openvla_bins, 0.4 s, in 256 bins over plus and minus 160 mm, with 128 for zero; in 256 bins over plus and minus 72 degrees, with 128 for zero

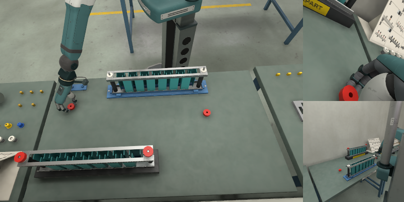R -405 25 880, 4 50 86, -64 68 -37, 27, tips 15 26 125, 23 69 126, 6 68 125. Base. Camera 773, -4 -50 -86

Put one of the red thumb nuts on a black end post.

127 118 111 128 128 128 32 128 128 128 128 128 128 128 128 128 128 128 128
